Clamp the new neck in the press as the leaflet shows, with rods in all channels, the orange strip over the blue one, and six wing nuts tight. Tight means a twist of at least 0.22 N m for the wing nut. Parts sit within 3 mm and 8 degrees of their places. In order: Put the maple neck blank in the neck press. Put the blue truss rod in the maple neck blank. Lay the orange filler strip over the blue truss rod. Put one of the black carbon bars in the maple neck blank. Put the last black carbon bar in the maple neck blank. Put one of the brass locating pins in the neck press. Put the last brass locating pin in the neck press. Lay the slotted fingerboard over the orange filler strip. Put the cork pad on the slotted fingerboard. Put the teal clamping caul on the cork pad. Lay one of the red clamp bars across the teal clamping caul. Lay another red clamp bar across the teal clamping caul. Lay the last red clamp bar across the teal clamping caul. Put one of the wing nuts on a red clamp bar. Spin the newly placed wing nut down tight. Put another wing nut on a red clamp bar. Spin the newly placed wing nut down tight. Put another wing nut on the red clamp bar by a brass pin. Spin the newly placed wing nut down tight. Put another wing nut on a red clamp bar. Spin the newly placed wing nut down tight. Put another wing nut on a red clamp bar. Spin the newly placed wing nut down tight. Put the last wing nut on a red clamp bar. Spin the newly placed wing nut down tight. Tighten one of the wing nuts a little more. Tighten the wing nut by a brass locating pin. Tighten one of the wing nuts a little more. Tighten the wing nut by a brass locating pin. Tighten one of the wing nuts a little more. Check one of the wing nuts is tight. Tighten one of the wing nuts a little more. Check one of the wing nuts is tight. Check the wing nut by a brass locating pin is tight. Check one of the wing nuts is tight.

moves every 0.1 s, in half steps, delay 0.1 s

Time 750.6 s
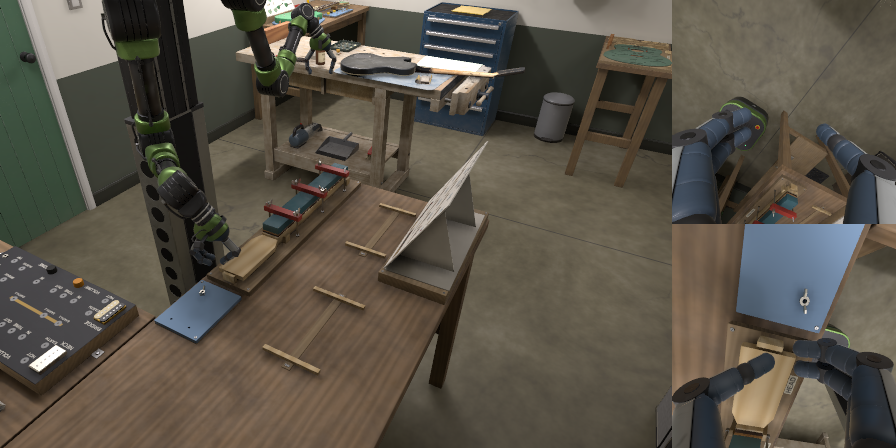C535 R426709501500600501401500516017t500482630i512517631m488517631e372657581 L489658769500600500600500502072t500545645i512457646m488456646e446649701

R458552451500518500500
R472542469500512500500
R485536486
R493530494
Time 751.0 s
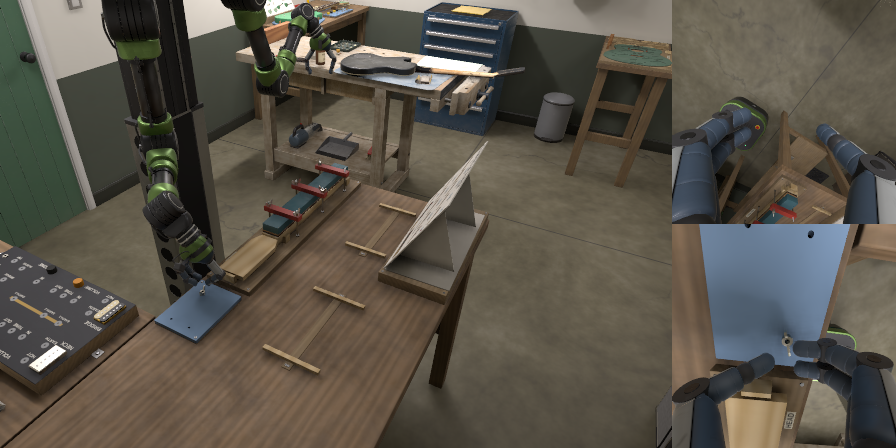C535 R418718492500600501404500528017t500482630i512517631m488517631e375657578 L489658769500600500600500502072t500545645i512457646m488456646e446649701

R498524500
R498514500
hold
hold
